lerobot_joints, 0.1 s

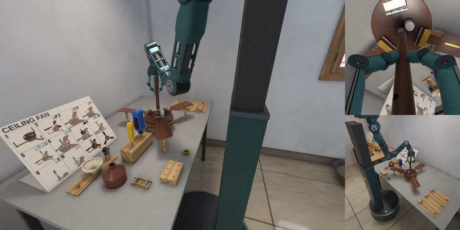R joints 35 11 119 -23 -97 -152, 368 -247 994, 0 2 -100, -30 95 2, 14, tips 0 -15 151, 13 8 150, -13 8 150. Torso joints 776. Base. Camera -65 596 1249, 34 -85 -41, -93 -36 -3
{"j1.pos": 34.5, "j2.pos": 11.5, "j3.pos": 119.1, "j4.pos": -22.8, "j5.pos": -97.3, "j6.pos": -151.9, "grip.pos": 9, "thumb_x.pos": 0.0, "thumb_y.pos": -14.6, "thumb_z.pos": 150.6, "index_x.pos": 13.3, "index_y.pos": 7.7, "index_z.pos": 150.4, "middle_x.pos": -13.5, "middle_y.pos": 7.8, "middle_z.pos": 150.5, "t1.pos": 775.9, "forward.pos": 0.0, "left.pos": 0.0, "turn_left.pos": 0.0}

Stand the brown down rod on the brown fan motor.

{"j1.pos": 34.2, "j2.pos": 11.4, "j3.pos": 118.7, "j4.pos": -23.1, "j5.pos": -96.8, "j6.pos": -151.4, "grip.pos": 0, "thumb_x.pos": 0.0, "thumb_y.pos": 6.9, "thumb_z.pos": 137.8, "index_x.pos": -12.7, "index_y.pos": -7.8, "index_z.pos": 131.0, "middle_x.pos": 12.5, "middle_y.pos": -9.2, "middle_z.pos": 129.6, "t1.pos": 775.9, "forward.pos": 0.0, "left.pos": 0.0, "turn_left.pos": 0.0}
